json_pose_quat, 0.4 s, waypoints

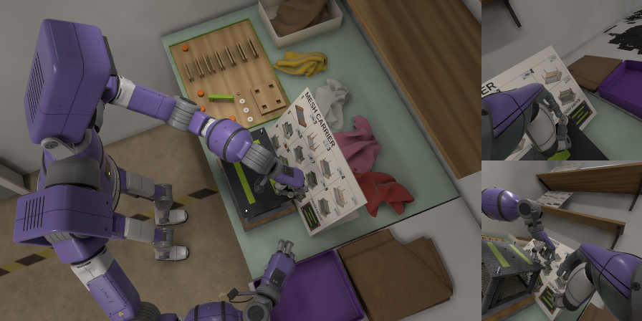R 516 -260 235, 14 53 -84, 60 63 50, 34, tips 15 23 124, 24 71 125, 6 71 125, -10 40 66. L 578 -76 173, -2 -21 -98, -100 6 1, 7, tips 17 -31 106, 18 -62 108, 6 -44 64, -10 -43 57. Base. Camera 454 -413 1414, -2 35 -94, 100 -8 -5
{"right": {"position": [0.516, -0.260, 0.235], "rotation": [0.024, -0.324, -0.902, -0.285], "gripper": 0.034, "thumb": [0.015, 0.023, 0.124], "index": [0.024, 0.071, 0.125], "middle": [0.006, 0.071, 0.125], "ring": [-0.010, 0.040, 0.066]}, "left": {"position": [0.578, -0.076, 0.173], "rotation": [0.080, 0.682, -0.723, 0.071], "gripper": 0.007, "thumb": [0.017, -0.031, 0.106], "index": [0.018, -0.062, 0.108], "middle": [0.006, -0.044, 0.064], "ring": [-0.010, -0.043, 0.057]}, "base": [0.000, 0.000, 0.000]}

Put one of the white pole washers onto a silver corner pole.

{"right": {"thumb": [0.015, 0.022, 0.124]}, "left": {"position": [0.578, -0.073, 0.165], "rotation": [0.004, 0.686, -0.727, 0.003], "gripper": 0.000, "thumb": [0.017, -0.034, 0.105], "index": [0.019, -0.058, 0.106]}}
